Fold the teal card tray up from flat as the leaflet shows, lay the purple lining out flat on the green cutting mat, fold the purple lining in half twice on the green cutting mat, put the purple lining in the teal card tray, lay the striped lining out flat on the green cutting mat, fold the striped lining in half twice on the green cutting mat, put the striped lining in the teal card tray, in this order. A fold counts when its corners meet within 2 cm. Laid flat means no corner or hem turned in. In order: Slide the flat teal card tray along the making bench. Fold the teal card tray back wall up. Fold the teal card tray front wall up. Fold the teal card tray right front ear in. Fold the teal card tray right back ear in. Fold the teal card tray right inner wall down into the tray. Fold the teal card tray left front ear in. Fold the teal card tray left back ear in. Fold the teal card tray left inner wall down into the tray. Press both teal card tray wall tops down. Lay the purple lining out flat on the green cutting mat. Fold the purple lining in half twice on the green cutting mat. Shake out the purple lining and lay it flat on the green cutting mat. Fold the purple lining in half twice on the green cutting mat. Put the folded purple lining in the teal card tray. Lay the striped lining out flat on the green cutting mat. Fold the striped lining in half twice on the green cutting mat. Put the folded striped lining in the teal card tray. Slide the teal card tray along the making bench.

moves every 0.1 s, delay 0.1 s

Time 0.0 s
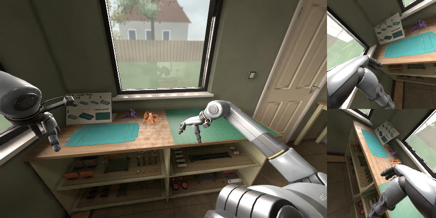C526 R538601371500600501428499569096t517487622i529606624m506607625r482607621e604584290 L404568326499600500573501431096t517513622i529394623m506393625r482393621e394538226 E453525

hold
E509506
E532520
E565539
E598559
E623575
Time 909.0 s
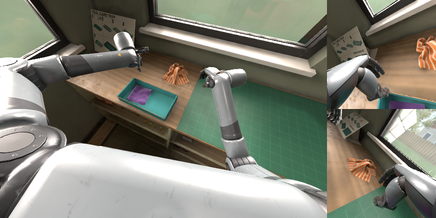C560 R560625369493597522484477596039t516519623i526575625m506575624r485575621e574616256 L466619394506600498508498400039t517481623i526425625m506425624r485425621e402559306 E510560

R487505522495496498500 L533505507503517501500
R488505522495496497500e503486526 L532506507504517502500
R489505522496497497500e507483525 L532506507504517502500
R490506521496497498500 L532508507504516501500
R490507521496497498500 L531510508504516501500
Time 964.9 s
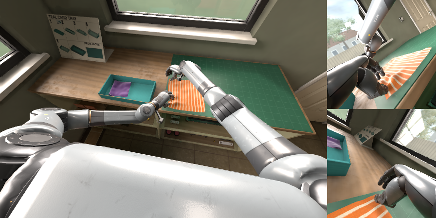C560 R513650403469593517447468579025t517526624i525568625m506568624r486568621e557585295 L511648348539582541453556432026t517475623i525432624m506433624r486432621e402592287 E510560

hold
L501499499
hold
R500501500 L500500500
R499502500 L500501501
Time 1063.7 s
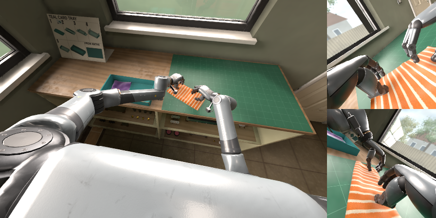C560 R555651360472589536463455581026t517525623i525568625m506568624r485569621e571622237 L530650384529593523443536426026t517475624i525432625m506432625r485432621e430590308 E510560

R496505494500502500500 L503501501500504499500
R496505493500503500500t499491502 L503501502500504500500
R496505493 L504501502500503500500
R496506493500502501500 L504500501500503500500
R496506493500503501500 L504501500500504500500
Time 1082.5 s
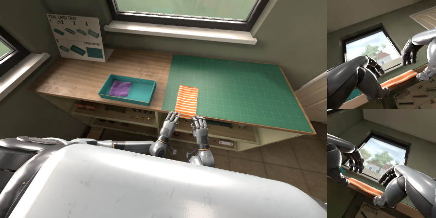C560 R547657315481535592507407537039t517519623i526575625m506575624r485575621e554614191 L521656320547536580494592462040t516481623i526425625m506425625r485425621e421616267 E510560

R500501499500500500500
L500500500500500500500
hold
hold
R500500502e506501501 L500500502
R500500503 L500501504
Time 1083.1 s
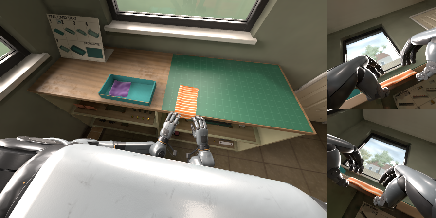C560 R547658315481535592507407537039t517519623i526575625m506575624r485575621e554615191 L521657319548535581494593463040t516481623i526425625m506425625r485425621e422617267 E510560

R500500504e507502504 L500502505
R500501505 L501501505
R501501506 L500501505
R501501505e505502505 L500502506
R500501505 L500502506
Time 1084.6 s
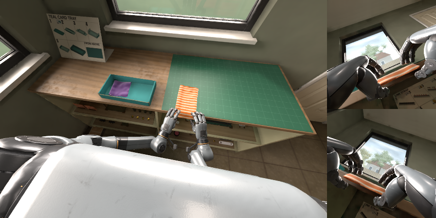C560 R547659323481535592507407537039t517519623i526575625m506575624r485575621e561618198 L522659328548535581494593463040t516481623i526425625m506425625r485425621e425616271 E510560

R500500504 L501499504
R500498503 L501498503
R500497502e504500501 L500497502
R500496501 L499496501
R500496500 L500496500
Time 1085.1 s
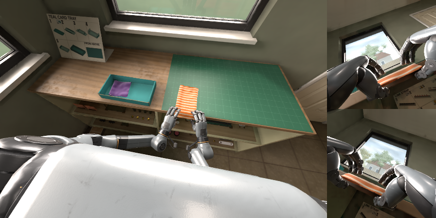C560 R548658325481535592507407537039t517519623i526575625m506575624r485575621e563618199 L522658330547535581494593463040t516481623i526425625m506425625r485425621e425616272 E510560

R500495499 L500496500
R500495499 L500495500
R500495499 L500494499
R500494499 L500494498t501500500
R500494498 L500495498
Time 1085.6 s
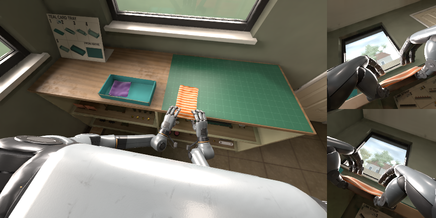C560 R548656325481535592507407537039t517519623i526575625m506575624r485575621e563617197 L523655330548535581494593463040t516482623i526425625m506425625r485425621e424616272 E510560

R500495498 L500495499
R500495499 L500494499
R500495500 L500495499
R500496501 L500496500
R500496501 L500497501
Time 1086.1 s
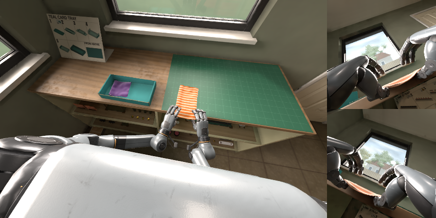C560 R548653324481535592507407537039t517519623i526575625m506575624r485575621e563617196 L523652329547535581494593463040t517482623i526425625m506425625r485425621e422615271 E510560

R500497502 L500497502
hold
L500499501
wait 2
Rt500501500i500499500r500498500 L500500499t500499500i500502500m500501500r500501500
R500500499t500505500i500495500m500496500r500494500 L500501499t500495500i499506500m500505500r500505500
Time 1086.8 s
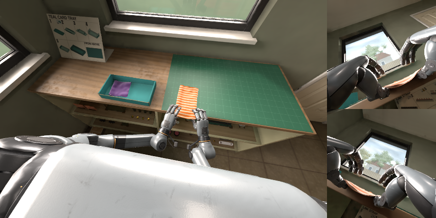C560 R548652325481535592507407537039t517519623i526575625m506575624r485574621e563617196 L523651330547535581494593463040t517482623i526425625m506425625r485425621e422615272 E510560

L500501498
R500501498t500504500i500495500m500496500r501494500 L500501497i499506500m500505500r500505500
Rt500503500i500495500m500496500r501494500 Lt499496500i499507500m500505500r500505500
Rt500503500i500495500m500496500r501494500 L500500498i499507500m500505500r500505500
Rt500503500i500495500m500496500r501494500 Lt500496500i499507500m500505500r500505500
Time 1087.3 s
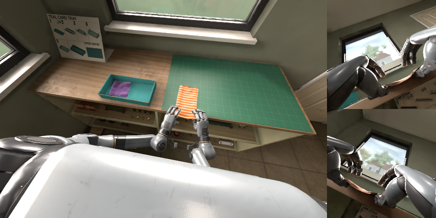C560 R548652324481535592507407537028t517524623i525568625m506570624r486566621e563616195 L523652329547535581494593463026t517476624i525434625m506432625r486432621e422615271 E510560

Rt500504500i500495500m500496500r501494500 Lt500496500i499507499m500506500r500505500
Rt500504500i500495500m500496500r501494500 Lt500496500i499507499m500506500r500505500
R500500499t500504500i500495500m500496500r501494500 Lt500496500i499506500m500506500r500505500
Rt500504500i499495500m500496500r501494499 Lt500495500i500505500m500506500r500505500
Rt500504500i499495500m500496500r501494499 Lt500495500i500505500m500506500r500505500
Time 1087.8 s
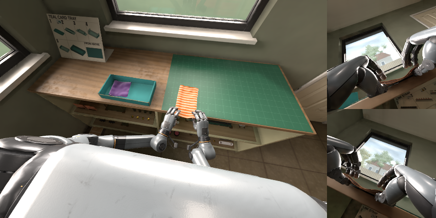C560 R548652324481535592507407537016t517530623i525560625m506564624r487556621e563616195 L523652328547535581494593463011t517471624i524444625m506441625r486440621e422615271 E510560

Rt500504500i499494500m500496500r501494500 Lt500495500i499506500m500506500r500505500
Rt500504500i499494500m500496500 L500500500t500494500i500505500m500506500r500505500
Rt500504500i499494500m500496500r500496500 Lt500493500i500505499m500506500r500505500
Rt500504500i499494499m500495500 Lt500494500m500505499r500505500
Rt500505500i500495498m500495500 Lt500493499m500504499r500505500
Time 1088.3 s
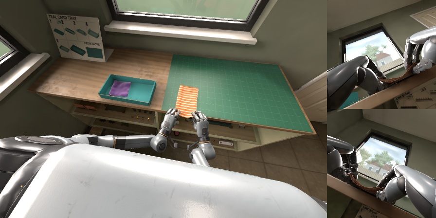C560 R548652324481535592507407537002t517536624i524551625m506557624r487549621e563616195 L522652328547535581494593463000t516465625i524450625m506451625r487448621e422615271 E510560

Rt500505500i500496499m500495500r500499500 Lt501494498m500502499r500504500
Rt500506500m500495500 Lt501490497i500506498m500503499
Rt500507499m500495500 Lt502486496i499508497m500505498
Rt500503499m500495500 Lt502484495i499509497
Rt501508498i500494498m500498499
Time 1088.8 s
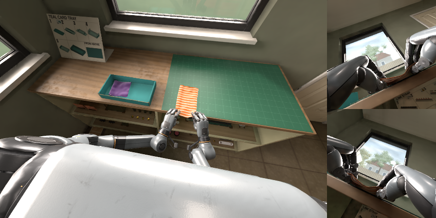C560 R548652324481535592507407537000t516537625i524552625m506551625r487548621e563616195 L523652328547535581494593463000t516464624i524450625m506451625r487452621e422615271 E510560

Rt501514496i499492497m500497498 Lt502484495
Rt502518494i499490496m500497497 Li499509497
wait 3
Rt502516495 Lt502484495m500505497
hold
hold
R500497501499500500500 L500497501
R501493502498500500500 L500493503498500501500
R501492503496500501500 L500491504496500501500
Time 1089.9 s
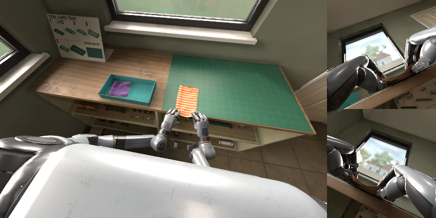C560 R548651324481536591507408538000t516538624i524552625m506552625r487548621e563616194 L522651329547536581494593463000t516464624i524450625m506451625r487452621e421615271 E510560

R501491503495500501500 L500491504495500501500
R501491504494500501500 L500491505494500501500
R502491505492500501500 L501490506493500501500
R502491506492500501500 L501491506493500501500
R502491506492500501500 L501491506492500501500e494496502
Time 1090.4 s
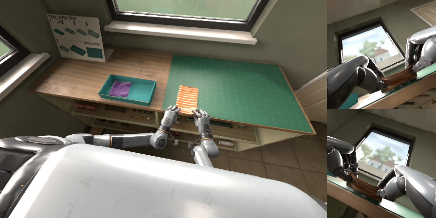C560 R548648326480544587509412547000t516538624i524552625m506552625r487548621e562615192 L523647331547544576492588454000t516464624i524450625m506451625r487452621e418613271 E510560

R502491506492500501500 L501492507492500501500
R502492506492500501500 L502491507492500501500
R502493507493500502500 L501492507492500502500
R502492507493500502500 L501492507493500502500
R502493508492500501500 L502493508493500501500
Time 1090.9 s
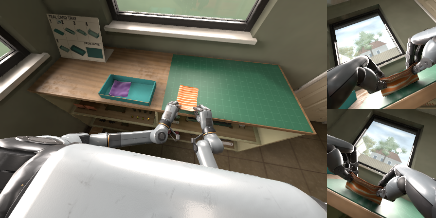C560 R549644329479556580511420559000t516538624i524552625m506552625r487548621e559615192 L524643334546557569490580441000t516464624i524450625m506451625r487452621e415612271 E510560

R502493508492500501500 L502493508492500501500
R502493509492500501500 L502494509492500501500
R502494509492500501500 L502494509492500501500
R502494509492500501500 L503494509492499502500
R502494509492501501500 L502494508493499502500
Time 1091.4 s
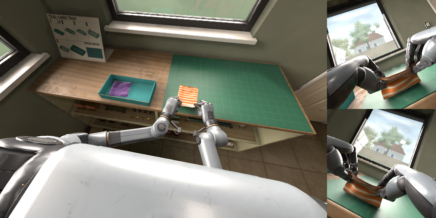C560 R550641334477567571512430570000t516538624i524552625m506552625r487548621e556617196 L525640339544567559489570430000t516464624i524450625m506451625r487452621e415612271 E510560

R502494508493501501500 L502493509493500501500
R502495508493500501500 L502494509492500501500
R502495509492500501500 L502494509492500501500
R503495509492500502500 L502495509492500502500
R503495509492500501500e507505516 L502495510492500502500
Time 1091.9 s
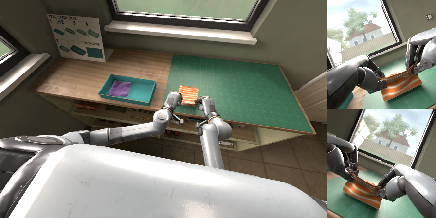C560 R551638338476576560514441580000t516538624i524552625m506552625r487548621e553620203 L526637343542576549487559420000t516464624i524450625m506451625r487452621e417612274 E510560

R502496509492500501500 L502496510493500501500
R502497510492500501500e510505517 L503497510493500501500
R502497510492501501500e512505518 L503497510492500502500
R503497511492501501500 L502497511492501502500
R503497511493500502500e513503519 L502497511492501501500
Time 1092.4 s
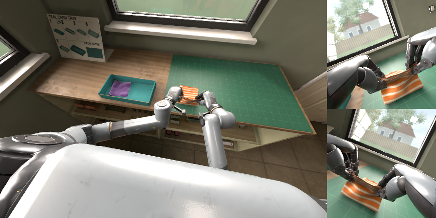C560 R552636343474584548516454588000t516538624i524552625m506552625r487548621e557622212 L527635348540584537485546412000t516464624i524450625m506451625r487452621e419610280 E510560

R503497510492500502500e516502520 L502497511492500501500
R503498510492501501500e516501520 L503498511492500502500
R503498511492501501500 L503498511492500502500
R502499512492500501500e515499522 L503498512492500502500
R502500512492500501500e517498522 L502500513492501502500
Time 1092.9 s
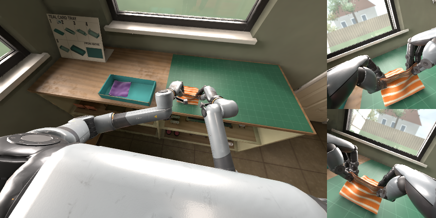C560 R554635349471589534518470594000t516538624i524552625m506552625r487548621e566623225 L529634354538590522483530406000t516464624i524450625m506451625r487452621e423606289 E510560

R503501512493500501500e516498522 L503501513493501501500
R503502513493501502500e515497523 L503502514493500501500
R503502514492501502500 L503502514492500502500
R503503514492501501500 L503503514492501502500
R504504514492501501500 L503504514492501501500
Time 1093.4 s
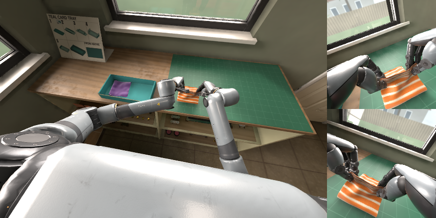C560 R555636355469592523519483597000t516538624i524552625m506552625r487548621e572622235 L530635361536593510482517403000t516464624i524450625m506451625r487452621e426602295 E510560

R503505514492500501500 L503505514492501501500
R503506513493500502500 L503505514493501502500
R504506513493501502500 L503506514493500502500
R504506513493500501500 L503507514492500502500
R503507512493500501500 L503507512493500502500
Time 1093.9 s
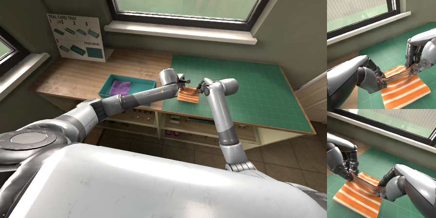C560 R557639362467594509521498598000t516538624i524552625m506552625r487548621e573619248 L532638368533594496480502402000t516463624i524449625m506451625r487452621e431598302 E510560

R503507511494500501500 L502506511494500501500
R502505509495500501500 L502505509496500501500
R502504507497500500500 L501504508497500501500
hold
L500500501
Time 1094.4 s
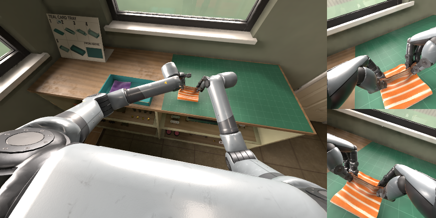C560 R558642367465594499520508598000t516538624i524552625m506552625r487548621e574616256 L533641373531594486480492402000t516463624i524449625m506451625r487452621e437595306 E510560

hold
hold
R500500500 L500500500
R500501501499500500500 L500501501
R500502502 L500502501499500500500
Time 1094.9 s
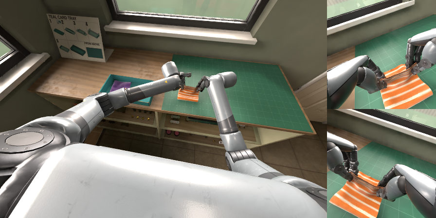C560 R558642367465594499521508598000t516538624i524552625m506552625r487548621e574616257 L533642374531594485480491402000t516463624i524449625m506451625r487452621e438595306 E510560

R500502503499500501500 L501502502498500500500
R501503503498500501500 L501503504498500500500
R501504504497500500500 L501504504498500500500
R501504504497500500500 L501504504498500501500
R500504504498500501500 L501504504498500501500
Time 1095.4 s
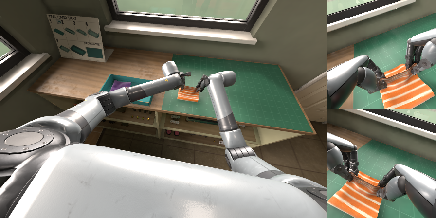C560 R558644369465593496520512597000t516538624i524552625m506552625r487548621e574614260 L533643375530594482480488403000t516463624i524449625m506451625r487452621e440594307 E510560

R500504504498500501500 L501504503497500500500
R500504504498500500500 L501504504497500500500
R501503504498500500500 L501504504498500501500
R501504504497500501500 L501504504498500501500
R501504504 L500504504498500501500
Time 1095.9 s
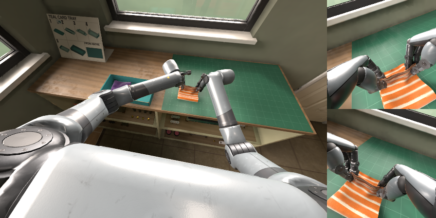C560 R559646371464593492520516597000t516538624i524552625m506552625r487548621e574613263 L534645377529593478480484403000t516463624i524449625m506451625r487452621e443593308 E510560

R500504504498500500500 L501503504498500500500
R500504503497500500500 L501503503498499500500
R500504503 L500503503498499501500
R501503503498500500500 L500503503498500501500
R501502502 L501502502e503495504
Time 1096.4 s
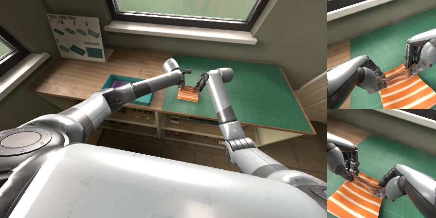C560 R559648373463592488520521596000t516538624i524552625m506552625r487548621e574611267 L534647379529592474481479404000t516463624i524449625m506451625r487452621e446592309 E510560

L500501502499500500500
R500500500
hold
hold
R500500501t502515495i499490496m500496498r500501500 Lt502485495i499509497m500504498
R500499502t502505497i500499499m500503499r499508501 L501499501t501494497i500500499m500496499r499492501
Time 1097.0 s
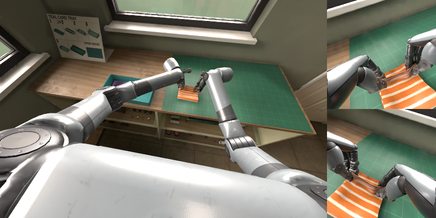C560 R559649373463592487520522596000t516538624i524552625m506552625r487548621e574610268 L534648380528592473481478404000t516463624i524449625m506451625r487452621e447590311 E510560

R500498503t501492499i501512500m500514500r499515501 L501498503t501507499i501488501m500484500r498482501
R501497503t501484500i502517501m500519501r498524502 L501497504t501514499i502480500m500479501r498479500
R501496504t500482500i502518499m500515500r498517500 L501496504t501516500i502481500m500485500r499486500
R501495504t500489500i501511499m500508500r499509499 L501495504t500510500i501486499m500490499r499492499
R501494505r500503498 L500494505i501495499r500496499
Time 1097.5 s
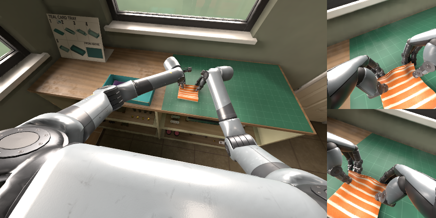C560 R559648375463592487520522596026t517526624i525567626m506569625r485569623e574609269 L535647381528592473481477404025t517475623i525434625m506433625r486432622e448590311 E510560

R502492505i500501500m500501500r500501499 L499492505m500497500
R504489504 L497489505
R506486501 L495485503
R507482497 L493481500
R507480494 L491480497
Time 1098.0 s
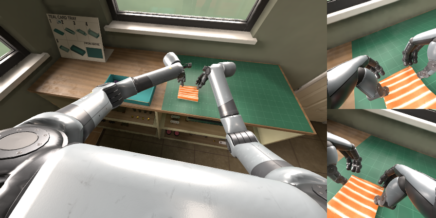C560 R561643377463592487520522596033t517522623i526572625m506572625r485572621e575607271 L534642384528592473481478404034t517478623i526429624m506428624r485428621e447587312 E510560

R507481491 L490481494
R507483489 L490484492
R505488490 L492489492
R503493493 L495493494
L498496497
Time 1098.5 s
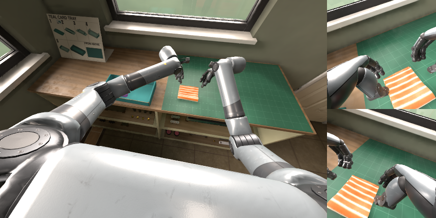C560 R565634372463592487520522596033t517522623i526571625m506572625r485572621e578608269 L529633381528592473481478404034t517478623i526429624m506428625r485428621e440587312 E510560

hold
R500500500
hold
hold
hold
hold
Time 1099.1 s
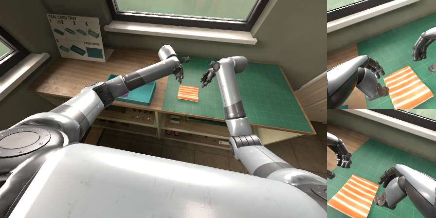C560 R565633371463592487520522596033t517522623i526571625m506572625r485572621e578608269 L528632380528592473481478404034t517478623i526429624m506428625r485428621e439587312 E510560

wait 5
R504498497501500500500t500497500i500503500m500503500r500503500 L501500499501500500500t500497500i500501500m500503500r500502500
R508495494502500499500t500496500i500504500m500504500r500504500 L502501498502500500500t500498500i500499500m500501500r500503500
R512494492504499498500 L503501497504500501500t500494500i500502500m500501500r500503500
R513493491505498498500e511504486 L504501496506500501500t500498500i500503500m500502500
R514492489506498497500i500501500 L505502496507500501500t500498500i500501500m500501500
R515491488507498497500 L506502495507499501500t500501500i500500501m500502500
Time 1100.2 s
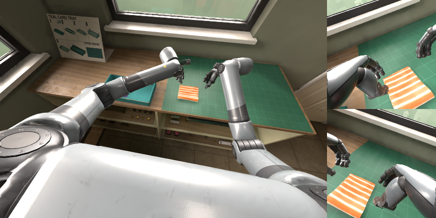C560 R570631369465593491519516597040t517518623i526575625m506575625r485576621e581610264 L530632379527594478481483403027t517474623i526430624m506430625r485431621e439588311 E510560

R516491488508497497500 L507501495507499501500t500499500i500500501
R518491488508497497500 L506502495507499501500t500494499i500503500
R518490487507498497500 L506503494507500501500t499500500i500502499
R518490486507498496500 L507503494508500501500t500502500
R516490485507498496500 L507502495508499502500e501503498
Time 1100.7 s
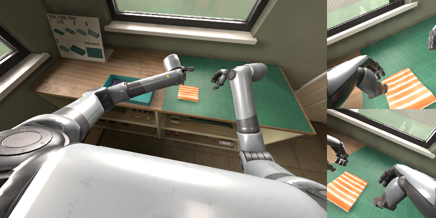C560 R580625362472596505515500599041t517518623i526576625m506576625r485576621e586613252 L533634377525596492482497402023t517472623i525432624m506432624r485431621e438592309 E510560

R514492483507497497500 L506502495507499502500
R512493481507498498500 L506502495507500501500
R509494480507498498500 L506503494507500501500
R506494478507498498500 L506503494508499501500
R504495477507498498500 L506502495508499501500
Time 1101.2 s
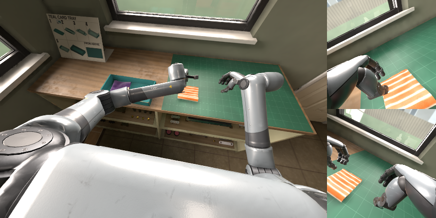C560 R586621353476596516511487598041t517518623i526576625m506576625r485576621e588615242 L536635374523597505483509402026t517475623i525432624m506432624r485431621e439593308 E510560

R504496476507499499500 L506502495507500501500
R504497476507499499500 L507503495507500501500
R503496476507498498500 L506504495508499501500
R503496476506498498500 L506505495508499502500
R503496475506498499500 L506505495507499502500
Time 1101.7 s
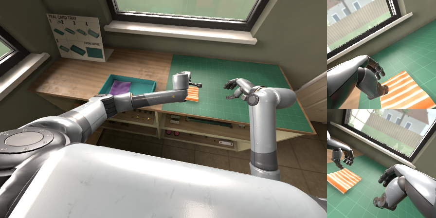C560 R589619340480593529507472596041t517518623i526576625m506576625r485576621e586618221 L540637372520596521484524404026t517475623i525432624m506432624r485431621e442597305 E510560

R502497475507498499500 L506506495507499501500
R503496476507499498500 L505507496507499501500
R502496476507499498500 L505508496507500501500
R503497477507498499500 L505509496507499501500
R503497478506498499500 L504510496507499501500
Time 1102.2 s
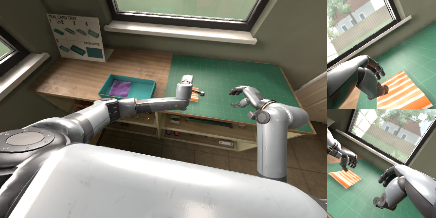C560 R590617328482590540504460592041t517518623i526576625m506576625r485576621e582616207 L543640370518593532485535408026t517475623i525432624m506432624r485431621e445600303 E510560

R503497480506499499500 L503511497505500501500
R502498482505499499500 L501511499e502500499
R501498485504499499500e491494482 L500511499
R501498488503499499500 L500509500
hold
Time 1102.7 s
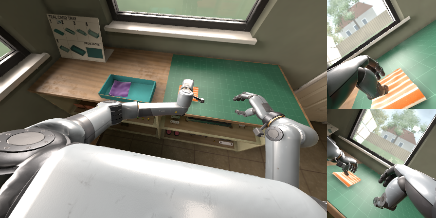C560 R592615318483586549501451587041t517518623i526576625m506576625r485576621e577613194 L544645369516591539485541410026t517475623i525432624m506432624r485431621e447601302 E510560

R500500498 L500501500
hold
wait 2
L500501500
hold
L500502500
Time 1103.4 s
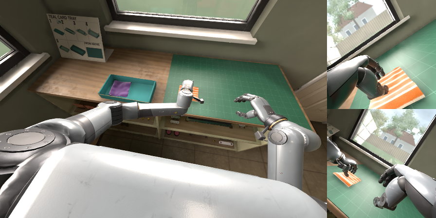C560 R592615316483585550500450586041t517518623i526576625m506576625r485576621e576612191 L544647369516591539485541410026t517475623i525432624m506432624r485431621e447602301 E510560

L500502501
R500500500 L500502501
L501501501
L501502500
L500502500
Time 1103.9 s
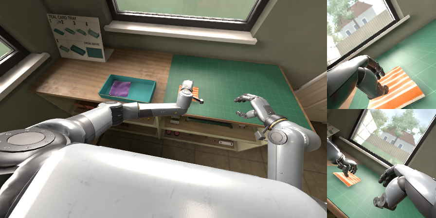C560 R592615316483585550500450586041t517518623i526576625m506576625r485576621e576612192 L544648370516591539485541410026t517475623i525432624m506432624r485431621e448602301 E510560

L500502501
hold
hold
hold
L500501500
L500502501
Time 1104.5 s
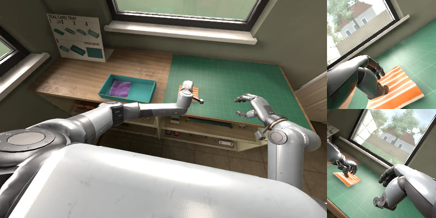C560 R592615316483585550500450586041t517518623i526576625m506576625r485576621e576612192 L544649370516591539485541410026t517475623i525432624m506432624r485431621e448602301 E510560

hold
L500502501
hold
L500502500
L500502500
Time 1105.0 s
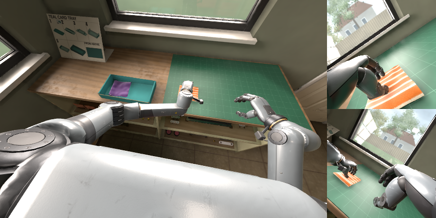C560 R592615316483585550500450586041t517518623i526576625m506576625r485576621e576612192 L544650370516591539485541410026t517475623i525432624m506432624r485431621e448602301 E510560

L500502501
L500502501i500500501
Lt499500501
L500502500
L500502497t499501501
L499503495
L499503495t500503501
